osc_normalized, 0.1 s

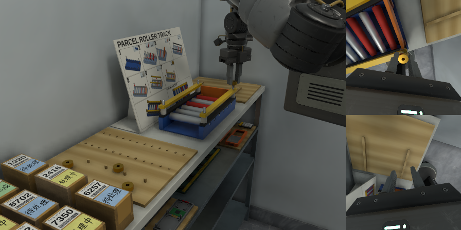R 576 -282 980, 0 0 -100, -71 -70 0, 38. L 456 -90 938, 0 0 -100, -27 -96 0, 26. Camera -162 825 1247, 66 -64 -38, -70 -72 0

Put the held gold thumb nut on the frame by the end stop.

[0.000, 0.000, 0.000, 0.000, 0.000, 0.000, 0.30, 0.002, -0.002, -0.007, 0.000, 0.000, 0.000, 0.77]
